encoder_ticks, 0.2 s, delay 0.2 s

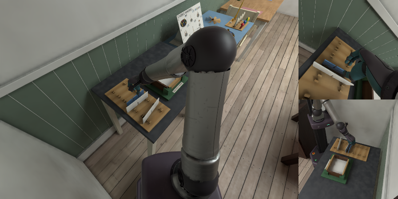R joints -7 31 13 107 46 14 -70, 530 217 108, 0 0 -100, 71 70 0, 24, tips 15 27 125, 24 66 125, 6 66 125, -10 41 66, -21 39 60. Torso joints 705. Camera 15 152 731, 59 -2 -81, -4 -100 0
1967,2402,2196,3260,2572,2202,1247,24,15,27,125,24,66,125,6,66,125,-10,41,66,-21,39,60,705

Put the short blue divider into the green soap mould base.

1987,2419,2225,3263,2570,2186,1230,24,15,27,125,24,67,125,6,67,125,-10,40,65,-21,39,60,705
